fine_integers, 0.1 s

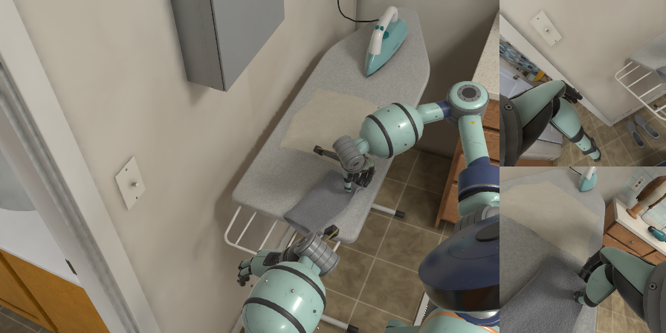R 404 -399 905, 3 14 -99, -16 -98 -14, 27, tips 15 26 124, 21 67 125, 4 67 125, -13 68 121. L 427 52 1061, 0 0 -100, -100 0 0, 96, tips 15 12 123, 21 -106 124, 4 -106 125, -13 -107 122. Camera 117 577 2097, 36 -57 -74, -89 -45 -8
40355,-39862,90473,-29903,2432,-220,2668,1516,2580,12393,2101,6746,12506,407,6750,12516,-1276,6787,12133,42658,5235,106087,-22205,22209,20,9600,1503,1196,12309,2111,-10564,12424,397,-10618,12530,-1256,-10691,12154

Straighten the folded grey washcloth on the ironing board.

40320,-39966,90486,-29905,2408,-224,2614,1487,2652,12411,2114,6834,12494,392,6787,12486,-1281,6797,12129,42666,5236,106080,-22205,22210,8,9600,1502,1195,12310,2112,-10563,12425,397,-10616,12531,-1257,-10692,12153
